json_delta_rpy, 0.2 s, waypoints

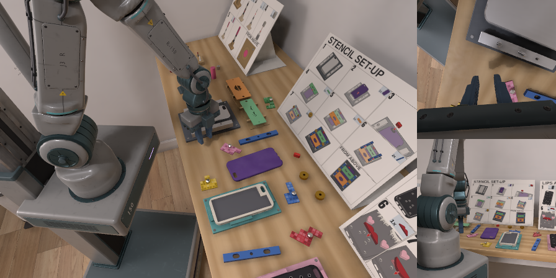R 347 183 56, 0 0 -100, 66 75 0, 26. Camera 504 -362 644, -18 66 -73, 98 14 -11

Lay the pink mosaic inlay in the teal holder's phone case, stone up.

{"arm": {"position": {"x": 2.0, "y": 0.0, "z": 2.9}}}
